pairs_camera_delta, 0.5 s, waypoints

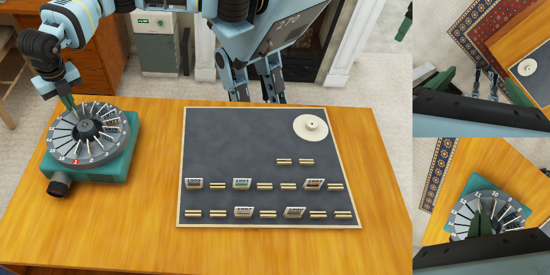R -398 -95 909, 0 60 80, 76 -52 39, 2. L 605 -316 910, 0 60 80, -83 44 -34, 110. Base. Camera 818, 0 -60 -80

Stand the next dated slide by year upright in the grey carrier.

R: position x=+1 y=+6 z=+8 grip=-2 | base forward=+0 left=+0 turn_left=+0.0
